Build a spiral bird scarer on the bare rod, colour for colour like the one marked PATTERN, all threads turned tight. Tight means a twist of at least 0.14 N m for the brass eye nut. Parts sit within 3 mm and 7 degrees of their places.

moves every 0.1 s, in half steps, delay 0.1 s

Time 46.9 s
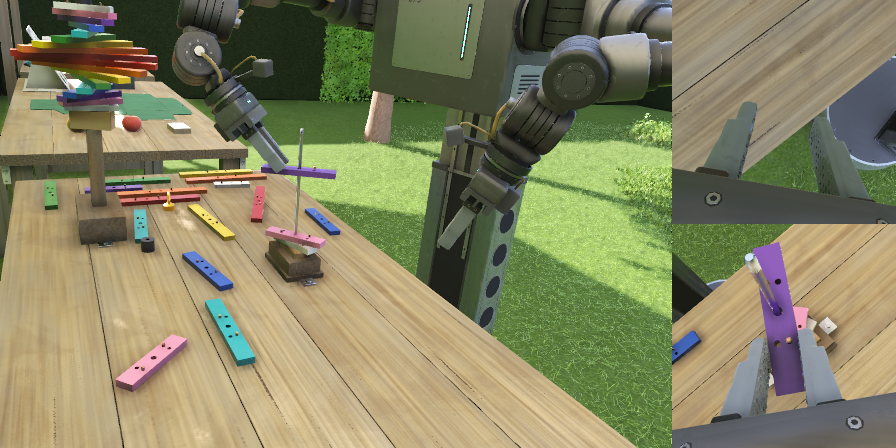C521 R481566471567574496494500400023e446488536 L548576443461591516538500592042e630497409

R500618502
R500598500
R500566500
R500536500
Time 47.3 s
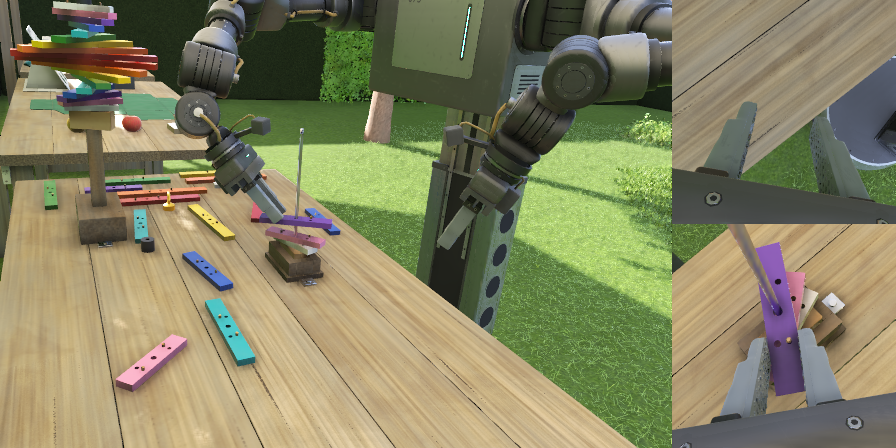C521 R481585472567574496494500400023e449499534 L548576443461591516538500592042e630497409

R500518500
R500506500500500500519
hold
R500500500
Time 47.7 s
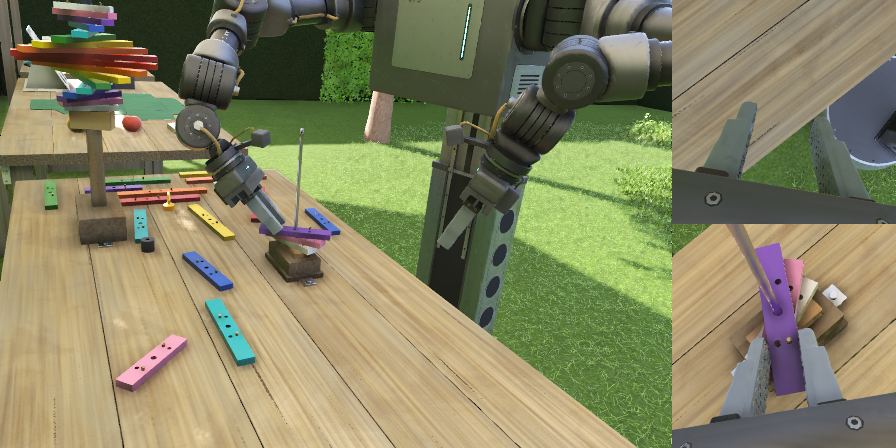C521 R481588472567574496494500400039e450503532 L548576443461591516538500592042e630497409

hold
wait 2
R500490500 L492500502
R498480502 L480500502500502500500
R490468508500506502500 L460498504500506502500
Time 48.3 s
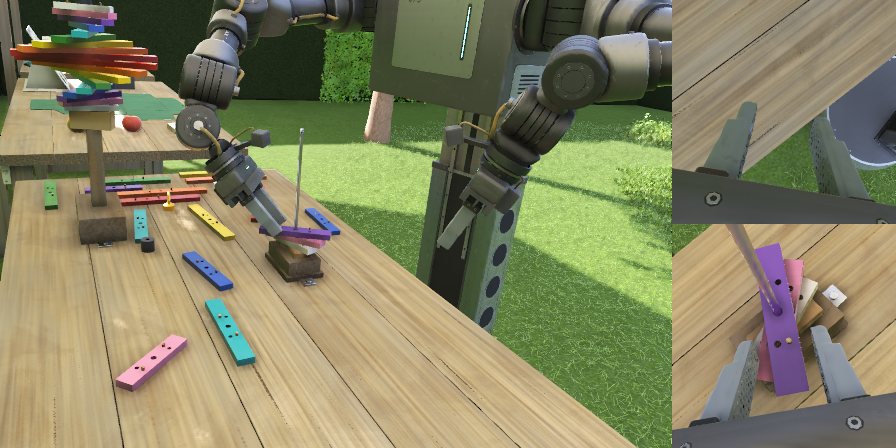C521 R481587471567574496494500400042e450502533 L547576443461591516538500592042e628497409

R482460520500516504500 L440498506500508502500
R470456546502528506500e426480592 L414498512500512502500
R462454574502538508500 L394498513500516502500
R455460600502546510500 L376500515502518502500e372502491
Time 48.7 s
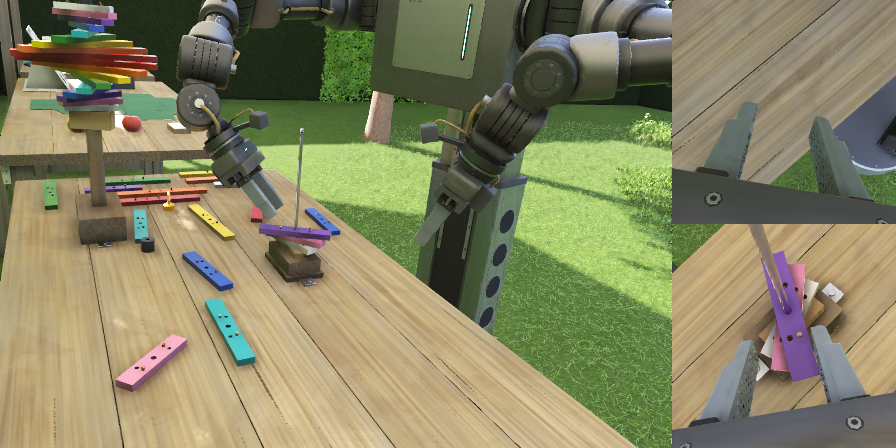C521 R477579477563577488480500402042e436497550 L534576444461590519545500590042e611498406

R457464614504552510500 L368502517502518504500e370500499
R461470622506554510500 L366504517502520504500e366504509
R463476626506554510500 L368508515500520504500
R463482628508554510500 L366512515502520504500
